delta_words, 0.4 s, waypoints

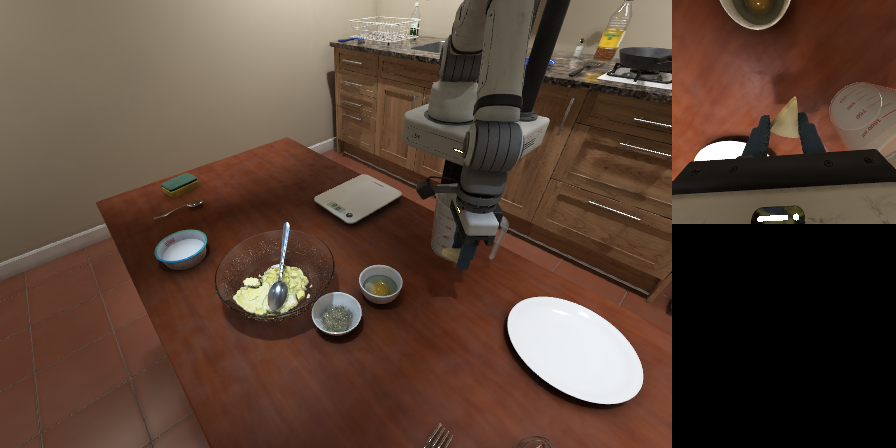R 227 432 444, 0 100 -1, 7 1 100, 34. Camera 532, -2 62 79, 100 3 0

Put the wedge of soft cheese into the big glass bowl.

R left 149 up 7 away 44 cw 7 close 1
